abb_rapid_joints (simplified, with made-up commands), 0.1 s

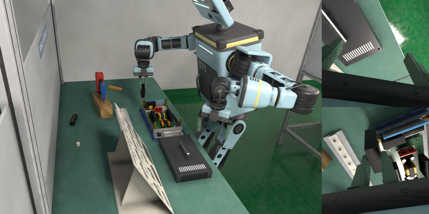R joints 90 30 -77 105 82 -98 -9, 434 -109 168, 0 2 -100, -99 13 1, 19. L joints 109 102 -96 133 89 -91 79, 262 451 184, 1 1 -100, -74 68 0, 110. Torso joints 499. Base. Camera 789 1315 806, -28 -84 -46, -96 29 6
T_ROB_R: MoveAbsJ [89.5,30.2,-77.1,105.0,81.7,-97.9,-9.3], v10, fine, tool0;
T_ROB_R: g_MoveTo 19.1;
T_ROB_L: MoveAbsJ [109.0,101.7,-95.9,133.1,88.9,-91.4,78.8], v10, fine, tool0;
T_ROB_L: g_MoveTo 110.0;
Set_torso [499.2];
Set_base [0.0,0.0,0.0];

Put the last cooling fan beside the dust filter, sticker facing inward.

T_ROB_R: MoveAbsJ [89.2,30.6,-76.9,106.8,81.1,-98.0,-4.2], v80, fine, tool0;
T_ROB_R: g_MoveTo 0.1;
T_ROB_L: MoveAbsJ [109.0,101.8,-95.9,133.2,88.9,-91.4,78.9], v10, fine, tool0;
Set_base [0.1,0.1,0.0];
